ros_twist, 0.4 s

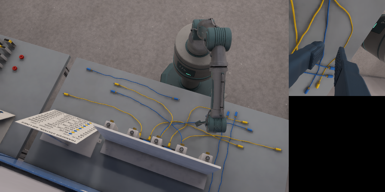R 454 315 110, -36 -19 -91, -78 -47 41, 26. Base. Camera 946 328 1437, -27 -26 -93, -60 80 -5

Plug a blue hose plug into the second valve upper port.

twist: {linear: {x: -0.077, y: 0.065, z: -0.015}, angular: {x: 0.01, y: -0.04, z: 0.72}}
gripper: {position: 0.026}
cmd_vel: {linear: {x: 0.000, y: 0.000}, angular: {z: 0.000}}
